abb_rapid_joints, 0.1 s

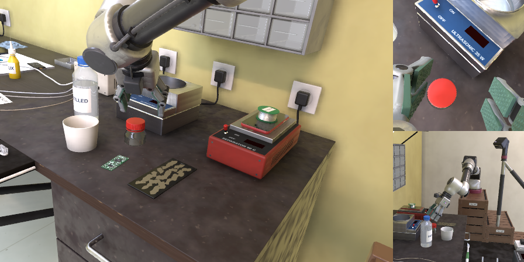R joints -85 66 54 -42 46 81, 509 756 105, 51 29 -81, 50 -87 0, 74. Camera -6 292 355, 78 47 -41, 56 -82 11
MoveAbsJ [-84.6,66.2,54.4,-42.1,45.6,81.5], vmax, fine, tool0;
g_MoveTo 73.9;

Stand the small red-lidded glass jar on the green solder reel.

MoveAbsJ [-85.6,69.0,51.5,-43.6,45.7,83.3], vmax, fine, tool0;
